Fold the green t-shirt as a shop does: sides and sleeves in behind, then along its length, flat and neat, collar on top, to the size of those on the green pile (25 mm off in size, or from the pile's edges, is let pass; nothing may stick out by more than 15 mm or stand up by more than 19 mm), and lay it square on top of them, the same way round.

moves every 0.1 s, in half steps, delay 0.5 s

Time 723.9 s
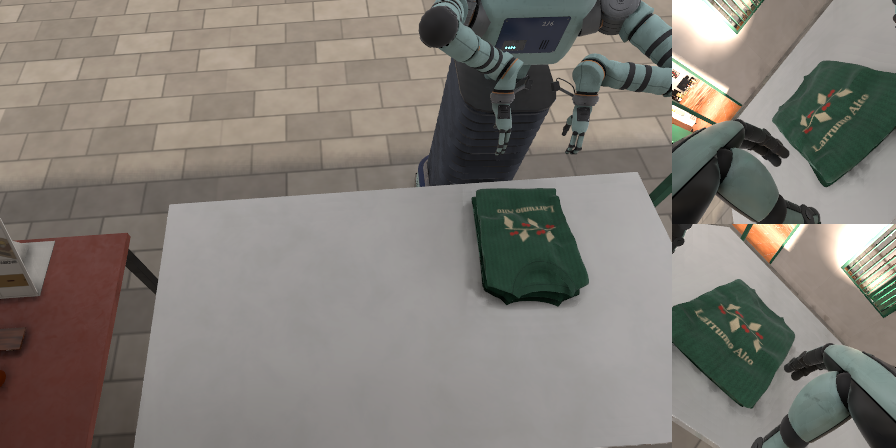C560 R612766473502600500496500400081t513489603i518589604m503590605e555677486 L660765468500600500505500600056t513495604i517427605m503426605e737721483

hold
hold
hold
hold
hold
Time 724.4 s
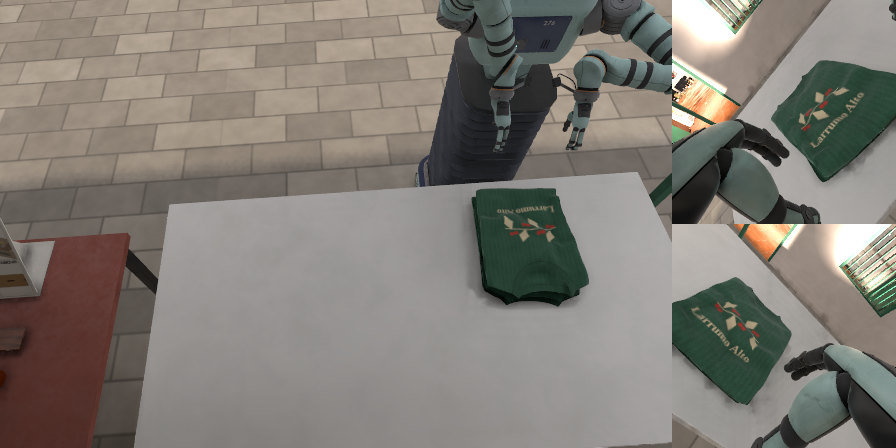C560 R610764474500600500494500400081t513489603i518589604m503590605e576655498 L661764470500600500506500600056t513495604i517427605m503426605e736720483

hold
hold
hold
hold
hold
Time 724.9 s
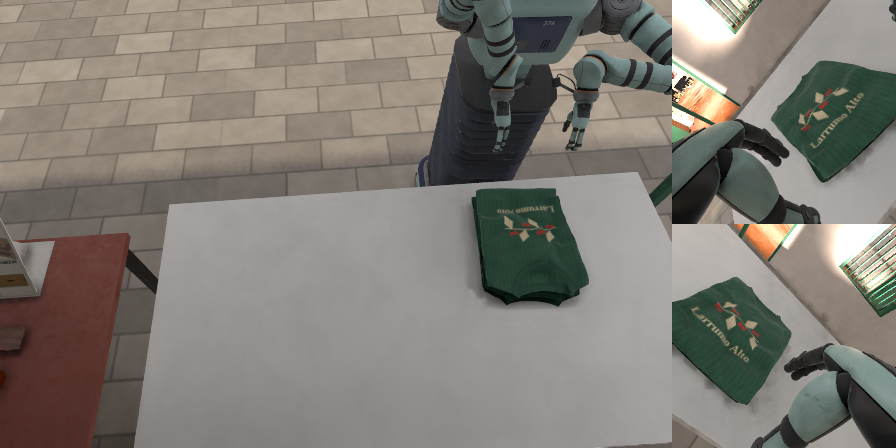C560 R610764474500600500494500400081t513489603i518589604m503590605e576655498 L661764470499600500506500600056t513495604i517427605m503426605e736720483

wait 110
R500502482t500504501i500497501m500498500e484514486 L498504490t500498500i501501500m500501500
R499508464t500509501i500490501m500495500e468530472 L496512478t500494500i501505500m500505500
R497512456t500509501m500494500e462538469 L494518474500498498500
R497512456t500507500m500494500e464538473 L494518474t500495500i500505500m500505500
R497514458t500505500i500494500m500494500e466540472 L496518478498498500500t500495500i500505500m500505500
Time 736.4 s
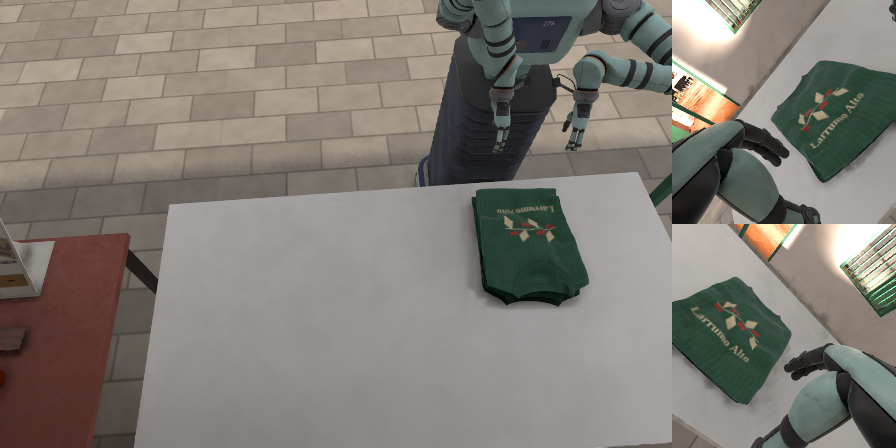C560 R610764474500600500494500400081t513489603i518589604m503590605e576655497 L661764470500600501506500600056t513495604i517427605m503426605e736720483

R499514460t500506500i500493500m500494500e466544472 L496518478i500505500m500505500
R499514462t500506500i500493500m500494500e468544474 L496518480498498500500t500496500i500505500m500505500
R499516462t500506500i500493500m500495500e470546476 L496520482t500496500i500505500m500505500
R497516462t500506500i500494500m500495500e472546478 L496520480500498500500t500496500i500505500m500505500
R497518462t500505500i500494500m500495500e476546480 L496520480500496500500t500496500i500505500m500505500
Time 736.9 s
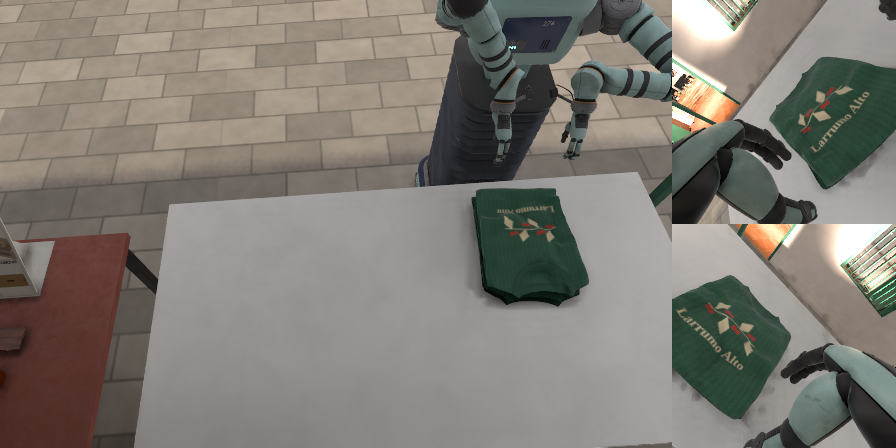C560 R609767463500600501493501400070t513499604i518579605m503584605e569662492 L660769464500600501505499600045t513489604i518432605m503431605e735724483

R499520464t500505500i500495500m500495500e486540482 L496520482t500496500i500505500m500506500
R500520466t500505500i500495500m500495500 L496522486498498502500t500496500i500505500m500505500
R500518466t500505500i500496500m500495500 L496522486t500496500i500505500m500506500
R500520466498500500500i500495500m500495500 L498522486t500496500i500505500m500506500
R500520466t500504500m500495500 L496522486t500496500i500505500m500506500
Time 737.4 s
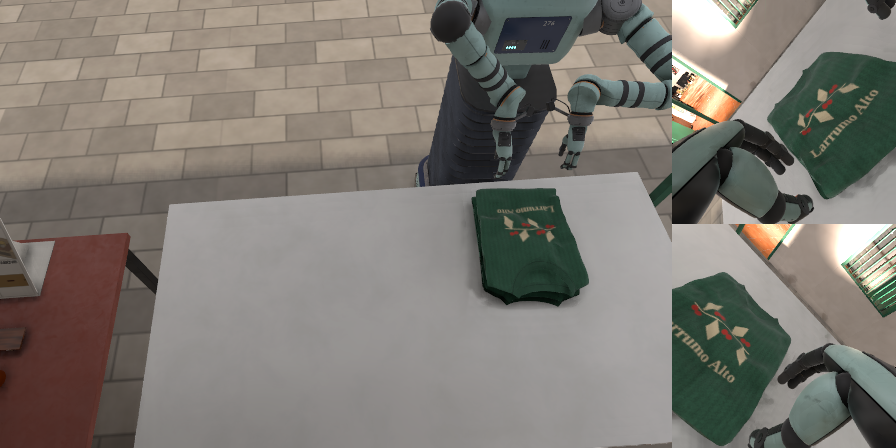C560 R609772452499600501493501400053t513507604i517569605m503576605e560674485 L659775458501600501503499600032t513484604i518439605m504439605e734730483

R500522466t500504500i500496500m500495500 L496524486t499496500i500505500m500506500
R499524464t500504500i500496500m500495500 L496526486t499496500i500505500m500505500
R499524464t500504500i500496500m500495500 L496526486t500495500i500504500
R500526466t500504500i500496500m500495500 L496526490t500495500
R500528468t500504500i500497500m500495500 L496526492t500495500
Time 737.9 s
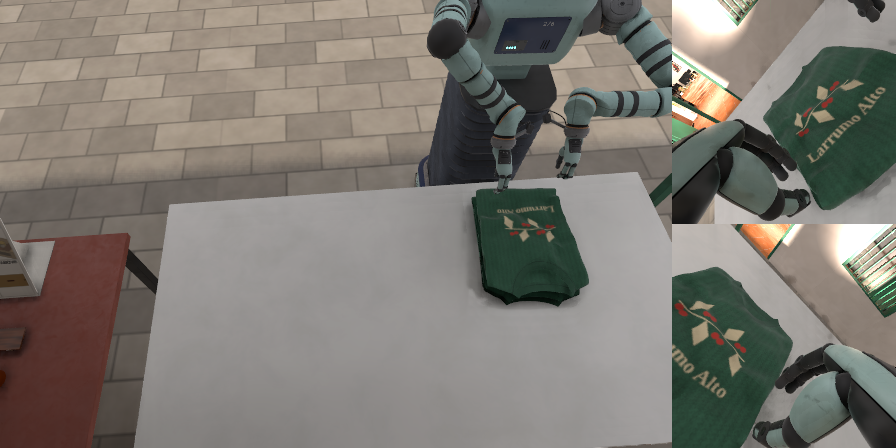C560 R609778441499600501493500400039t513513604i517562605m504568605e559682481 L658782453500600500501500600019t513478604i518447605m504447606e733735483

R500530470t500504500i500496500m500495500e514532486 L496528494t500499500i500502500
R500530472t500504500m500495500e516530490 L498528496t500494498i499505498m500502499
R500532478t500504500i500496500m500495500 L498528498t500498500i500501500m500500499
R502534484t500504500i500496500m500495500 L498528500t500498500i500499500
R502536488t500504500m500495500 L498528502m500499500
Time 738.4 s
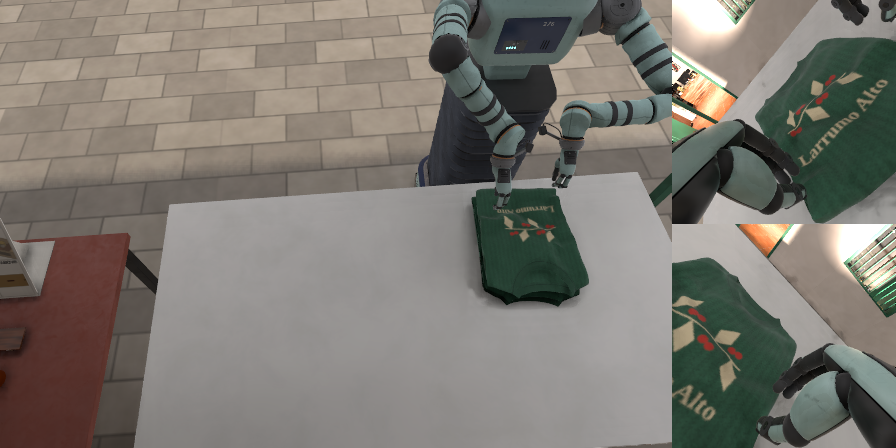C560 R609786431499600501493500400027t513519604i517556605m504561605e561690478 L656790449500600500501500600007t513472605i518452606m504453606e731740484

R502540494t500504500i500496500m500495500 L498528502
R500540504t499504500i500496500m500495500 L500530504
R500536512t499504500m500496500 L500528506
R500520512t500505500 L500514506
Rt501513496i500492497m500496498 L500502504
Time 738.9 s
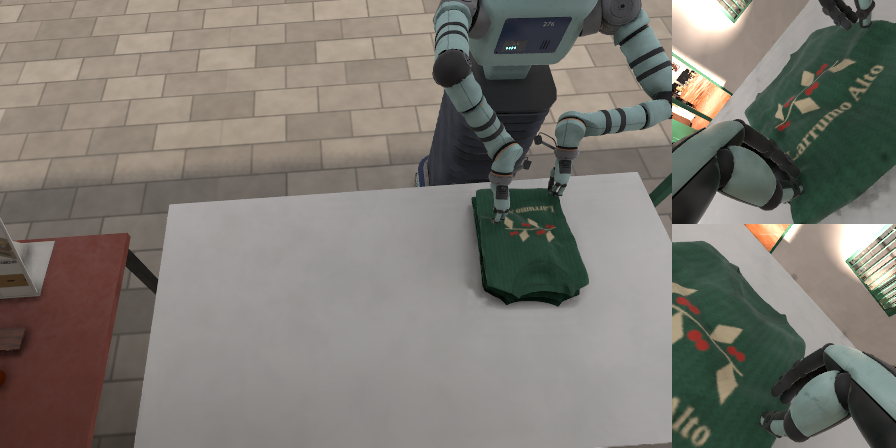C560 R609796424500600500493500400016t513524604i517551605m504554605e564699475 L656799447500600500501500600002t513468604i518454605m504454605e730745485

Rt503525489i499484493m500491496
R500498502t503527486i499482491m500490495
Rt503520490i499485493m500493497
Rt503517492i501487495m501496498
R498500502t502513494i500489496m501497499 L500500502
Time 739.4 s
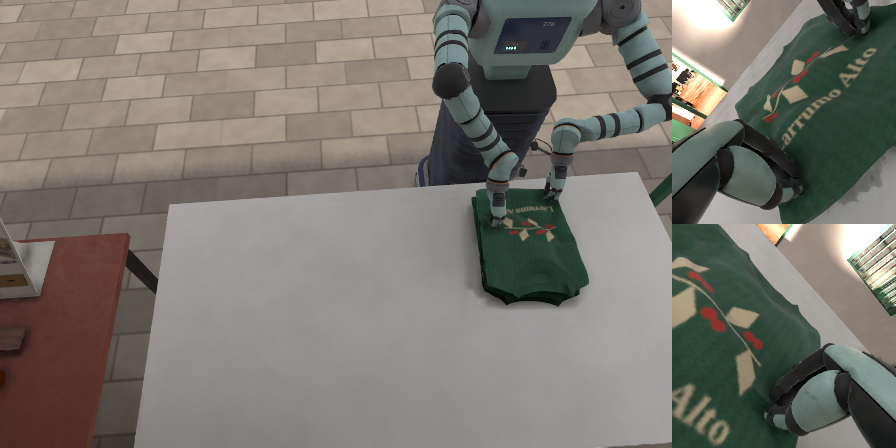C560 R609805425500600500493500400005t513530605i517547605m504548605e565708473 L656805448500600500501500600002t513468604i518453605m504453605e729749487

R498502502t501509497i497493498m501498500 L500502502
R500504502t500506498i496496498m500499500 L500502502
R500504502t500503499i498497499m500500501 L500502502
R500504502t501502500i499497499
R500504502t501500501i500498500m500501501 L498500502
